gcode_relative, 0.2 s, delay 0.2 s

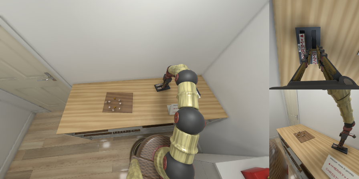R 775 35 910, 0 0 -100, -85 -52 0, 19. Base. Camera 50 211 1833, 53 14 -84, 26 -96 0

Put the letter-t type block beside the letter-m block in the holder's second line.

G91 G1 X-1.5 Y-0.8 Z-5.2 A0.9 B-2.3 C0.0 S13.4
